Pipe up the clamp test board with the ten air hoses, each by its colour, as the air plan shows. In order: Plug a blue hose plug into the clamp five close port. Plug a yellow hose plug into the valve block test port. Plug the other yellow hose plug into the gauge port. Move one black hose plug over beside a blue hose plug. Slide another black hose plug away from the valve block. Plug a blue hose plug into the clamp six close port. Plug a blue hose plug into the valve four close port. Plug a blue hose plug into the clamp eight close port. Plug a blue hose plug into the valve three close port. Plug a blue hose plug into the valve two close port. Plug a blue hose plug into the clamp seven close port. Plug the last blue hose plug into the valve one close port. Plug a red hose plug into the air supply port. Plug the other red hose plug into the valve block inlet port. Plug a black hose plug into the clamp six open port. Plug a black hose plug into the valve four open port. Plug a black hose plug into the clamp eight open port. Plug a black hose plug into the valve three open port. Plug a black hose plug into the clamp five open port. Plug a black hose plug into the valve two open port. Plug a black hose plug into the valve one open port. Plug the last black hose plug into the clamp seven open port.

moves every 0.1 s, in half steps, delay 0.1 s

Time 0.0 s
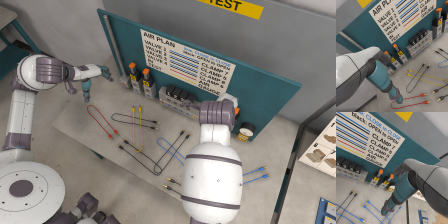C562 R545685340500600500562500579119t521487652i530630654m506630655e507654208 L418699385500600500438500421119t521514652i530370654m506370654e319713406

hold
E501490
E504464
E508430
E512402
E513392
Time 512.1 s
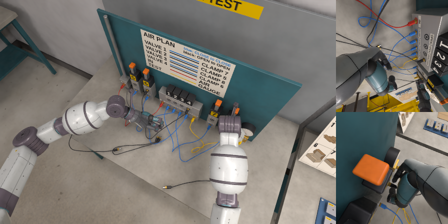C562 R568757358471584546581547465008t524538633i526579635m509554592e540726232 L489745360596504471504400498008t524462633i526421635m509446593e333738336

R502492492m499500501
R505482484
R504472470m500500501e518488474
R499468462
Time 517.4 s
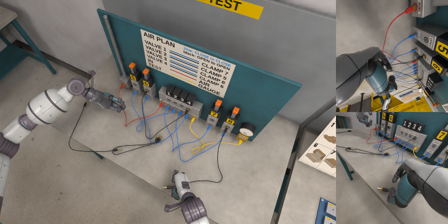C562 R501779293469595505508498600008t524538633i526579635m509554593e553724155 L438745389595503470503400499008t524462633i526421635m509446593e301733329

R491510500
R484522500499500498500
R479530500499502498500
R481528503e499510510
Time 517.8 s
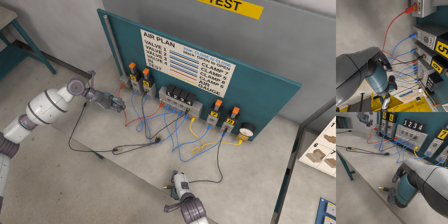C562 R499782293469595504508498600008t524538633i526579635m509554593e553727156 L438745389595503470503400499008t524462633i526421635m509446593e301733329

R487528501
R493524499
R499522498
R502516499
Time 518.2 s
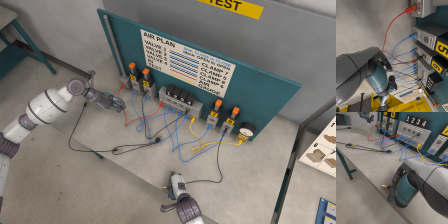C562 R497787293470595505509498600008t524538633i526579635m509554593e553728157 L438745389595503470503400499008t524462633i526421635m509446593e301733329

hold
hold
hold
Rt500501500i500499500
Rt500504500i500495500
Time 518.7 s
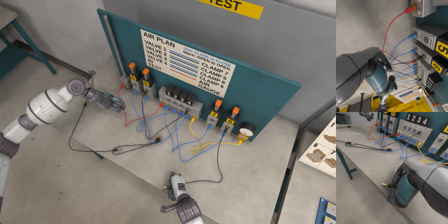C562 R497789293470595505509498600008t524538633i526579635m509554593e553728157 L438745389595503470503400499008t524462633i526421635m509446593e301733329

hold
Rt500504500i500495500
Rt500503500i500495500
Ri500495500
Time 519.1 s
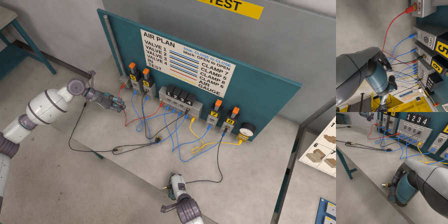C562 R497789293470595505509498600001t524542633i527573635m509554593e553728157 L438745389595503470503400499008t524462633i526421635m509446593e301733329

Rt500498500i500499500
Rt500501499i500499499m500500498
Rt501502498i501498498m500499496
hold
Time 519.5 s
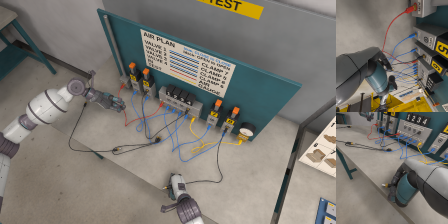C562 R497789293470595505509498600000t524542633i527572635m509554591e553728157 L438745389595503470503400499008t524462633i526421635m509446593e301733329

Rt501503499i501497499m500500496
Rm500500496
Rm500500496
Rt500503499i500497499m500500496
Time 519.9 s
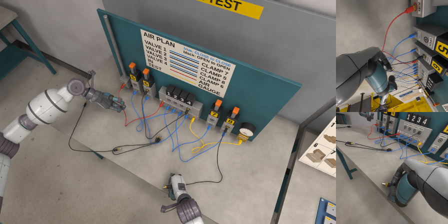C562 R497789293470595505509498600000t525543633i528571635m509553586e553728157 L438745389595503470503400499008t524462633i526421635m509446593e301733329

R500492500m500500496
R500486500m500501497
R500482500
R497482499m500502498
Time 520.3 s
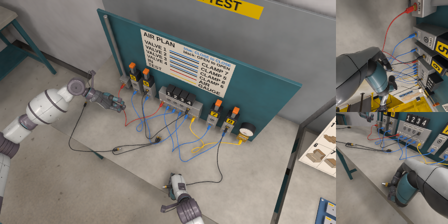C562 R497787293470595505509498600000t524543633i527571635m509554582e553728157 L438745389595503470503400499008t524462633i526421635m509446593e301733329

R497480499
R498480501
R499478503
R501478502
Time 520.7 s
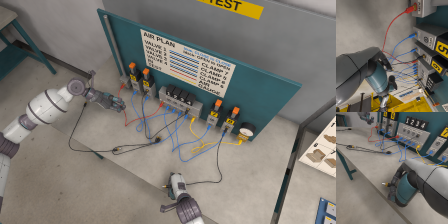C562 R497783293470595505509498600000t524543633i527571635m509556581e553727157 L438745389595503470503400499008t524462633i526421635m509446593e301733329

hold
R500496500
hold
R500500500
R500498500500502500500t500505498i501496498m500499501
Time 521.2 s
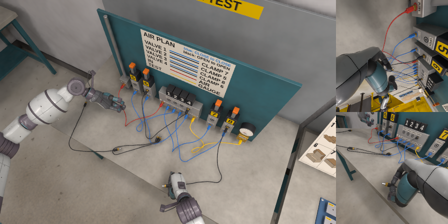C562 R497781293470595505509498600000t524543633i527571635m509556581e553726157 L438745389595503470503400499008t524462633i526421635m509446593e301733329

R496490505500508500500t500508497i501493497
R491482512498516501500t501510496i502490495m500500499
R486472519497526499500
R486466524496532500500m500501498
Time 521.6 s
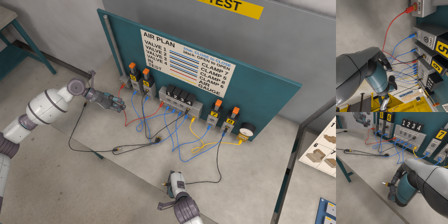C562 R495778295470595507520499598000t525544633i528571636m509555580e553727160 L438745389595503470503400498008t524462633i526421635m509446593e301733329

R486462528496534500500
R487462530497534499500t500510496
R487464530497536499500e499516557
R487466530498536501500
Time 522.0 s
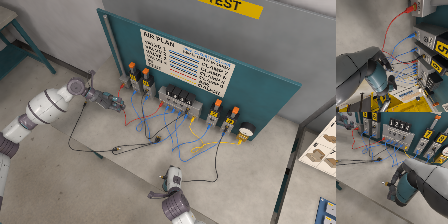C562 R493770301471595512543502590000t525544633i528571636m509556579e553731169 L438745389595503470503400499008t524462633i526421635m509446593e301733329

R488470532497534499500
R487476535496534500500
R488478536496536500500
R488480536497536499500
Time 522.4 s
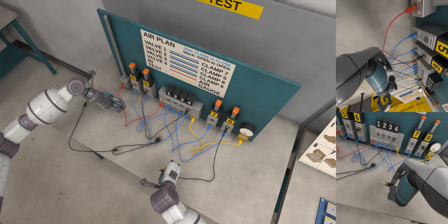C562 R490765308474595517564504577000t525544633i528571636m509556579e551736183 L438745389595503470503400499008t524462633i526421635m509446593e301733329

R491482534497534499500
R491482534499534498500
R494484535499536498500e480512580
R494486540499536498500 Le496492502
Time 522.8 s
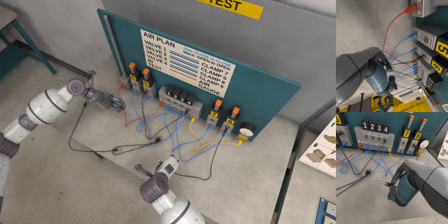C562 R489761315478595522581505559000t524545633i528571636m509556579e547740199 L438745389595503470503400498008t524462633i526421635m509446593e301733329

R497488545498536496500
R498490547498534496500
R500490550501534497500
R503488551501536497500
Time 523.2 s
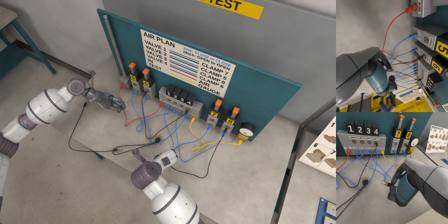C562 R489759325485595527593504538000t524545633i528571636m509556579e541742215 L438745389595503470503400499008t524462633i526421635m509446593e300732329

R501488552499536498500e465496581
R502486554499536498500e471478580
R505490554499534498500e479458573
R507494551501534497500e492430568
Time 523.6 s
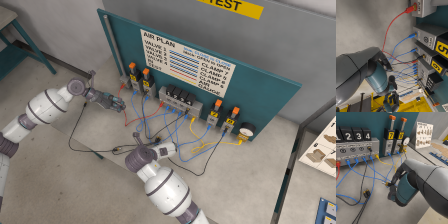C562 R490756335492595529599504513000t524545633i528571636m509556579e535739230 L438745389595503470503400499008t524462633i526421635m509446593e300732329

R509496550501534497500t501509496i502489493m500500499e497406565
R511496549501536497500e494400565
R509496550500534496500e484402566
R509500550498534492500e473406567
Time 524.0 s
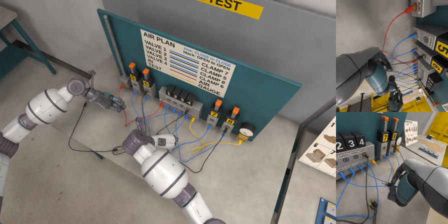C562 R492756346502595531599502489000t525544633i528571636m509556578e534720244 L438745389595503470503400499008t524462633i526421635m509446593e300732329

R512500551497532490500e463408570
R514500554498532488500e454416571
R516502555498532488500e446430568
R519500560498532488500e435438570
